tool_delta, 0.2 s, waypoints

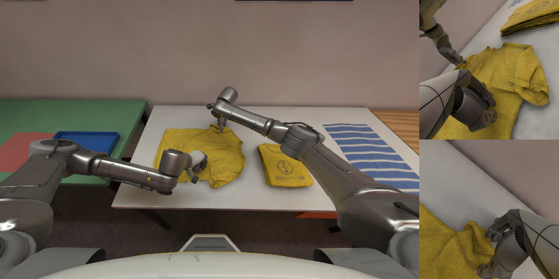R 66 603 599, 0 95 -30, 1 30 95, 55, tips 13 15 134, 25 86 135, 7 86 135, -12 88 131. L -45 615 325, 0 100 0, -58 0 -82, 8, tips 17 -41 132, 25 -64 135, 6 -67 134, -11 -63 132. Base. Head 0 50. Camera 1451, 0 77 64, 100 0 0

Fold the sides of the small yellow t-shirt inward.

R500500501501500500501t499500500i500502500m500500500r500500500 L500500501500500500504t499504502i500498501m500501501r500502500 B500500500
